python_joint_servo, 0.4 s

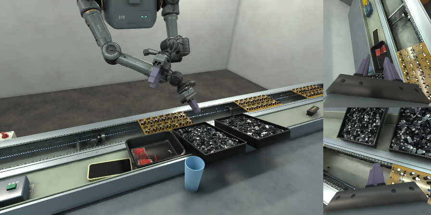R joints 41 -7 -79 54 0 -41 -121, 568 198 51, 65 35 -68, 47 -88 -1, 0. L joints 22 -2 -17 97 -61 -57 138, 560 -55 243, 50 -59 -64, -54 36 -76, 40. Torso joints 472. Base. Camera 1331 -337 595, -80 34 -50, 38 92 2
right.servo_j([0.718, -0.127, -1.381, 0.950, -0.003, -0.714, -2.109])
right.gripper.move(0.000)
left.servo_j([0.388, -0.030, -0.297, 1.702, -1.061, -0.991, 2.402])
left.gripper.move(0.040)
torso.move(0.472)
base.move(0.000, 0.000, 0.000)

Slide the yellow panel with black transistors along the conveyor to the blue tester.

right.servo_j([0.701, -0.183, -1.424, 0.776, 0.039, -0.593, -2.099])
right.gripper.move(0.001)
left.servo_j([0.389, -0.031, -0.296, 1.700, -1.060, -0.992, 2.402])
